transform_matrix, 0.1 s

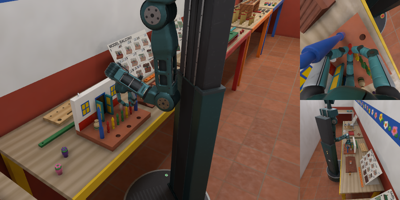R 144 -210 95, -20 0 -98, 48 87 -10, 8, tips 0 -12 151, 11 7 151, -10 6 152. Base. Camera 424 821 774, -30 -79 -53, -94 35 0
matrix: -0.854 0.480 -0.201 0.144 0.489 0.872 0.004 -0.210 0.177 -0.095 -0.980 0.095; gripper: 0.008; thumb: 0.000 -0.012 0.151; index: 0.011 0.007 0.151; middle: -0.010 0.006 0.152
base: 0.000 0.000 0.000

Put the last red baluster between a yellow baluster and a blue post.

matrix: -0.854 0.480 -0.201 0.144 0.489 0.872 0.004 -0.210 0.177 -0.095 -0.980 0.093; gripper: 0.000; thumb: 0.000 -0.004 0.147; index: -0.001 -0.002 0.144; middle: 0.002 0.000 0.146
